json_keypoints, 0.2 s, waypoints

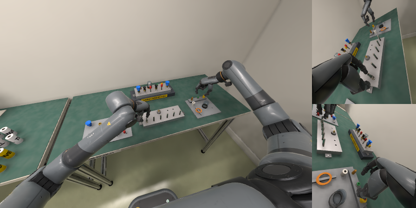R 598 -456 83, 2 4 -100, 71 70 4, 24, tips 17 19 124, 26 75 125, 6 44 75, -13 40 67. L 492 -40 73, 1 -2 -100, -70 72 -2, 11, tips 17 -27 124, 25 -65 125, 6 -44 69, -13 -41 62. Base. Head -14 45. Camera 129 -20 533, 69 -17 -71, -24 -97 0
{"right": {"points": [595.7, -460.6, 203.0, 582.2, -471.3, 82.3, 613.5, -440.7, 84.0], "thumb": [16.9, 19.1, 123.8], "index": [26.1, 75.3, 125.0], "middle": [5.6, 43.6, 75.4], "ring": [-13.1, 39.9, 66.8]}, "left": {"points": [490.2, -37.9, 193.2, 480.9, -28.7, 73.0, 502.4, -50.8, 73.6], "thumb": [16.6, -26.9, 123.7], "index": [25.1, -64.6, 125.3], "middle": [5.6, -44.0, 69.4], "ring": [-13.3, -41.1, 61.5]}, "base": [0.0, 0.0, 0.000], "head": [-0.239, 0.784]}

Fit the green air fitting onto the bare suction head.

{"right": {"points": [606.6, -459.1, 185.8, 594.3, -468.3, 65.1, 623.0, -441.0, 66.6], "thumb": [16.9, 20.2, 123.8], "index": [25.8, 70.7, 124.9], "middle": [5.6, 43.2, 75.6], "ring": [-13.1, 39.9, 66.7]}, "left": {"points": [498.1, 9.6, 207.1, 488.1, 22.0, 86.6, 509.8, -8.8, 87.6], "thumb": [16.6, -23.3, 123.7], "index": [25.6, -69.6, 125.4], "middle": [5.6, -44.0, 74.4], "ring": [-13.3, -40.4, 64.7]}, "base": [-0.1, 0.0, 0.000]}
